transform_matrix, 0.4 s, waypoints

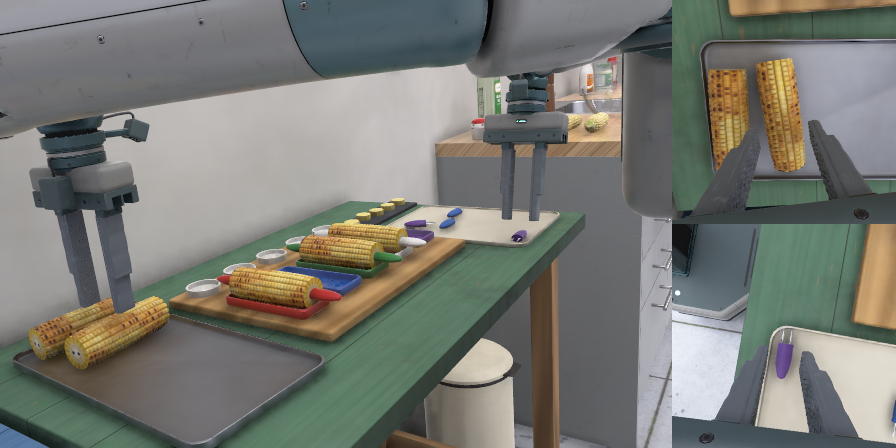R 362 -331 50, -1 26 -97, 100 3 0, 34. L 677 255 75, 0 0 -100, -100 -8 0, 52. Base. Camera 23 654 321, 57 -78 -25, -82 -57 -10
right matrix: -0.031 0.999 -0.006 0.362 0.965 0.032 0.259 -0.331 0.259 0.002 -0.966 0.050; gripper: 0.034
left matrix: 0.084 -0.997 0.001 0.677 -0.996 -0.084 0.002 0.255 -0.002 -0.001 -1.000 0.075; gripper: 0.052
base: 0.000 0.000 0.000

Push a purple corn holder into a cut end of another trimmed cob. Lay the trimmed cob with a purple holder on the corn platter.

right matrix: -0.031 0.999 -0.006 0.362 0.965 0.032 0.259 -0.331 0.259 0.002 -0.966 0.025; gripper: 0.024
left matrix: 0.084 -0.996 0.001 0.679 -0.996 -0.084 0.001 0.256 -0.001 -0.001 -1.000 0.041
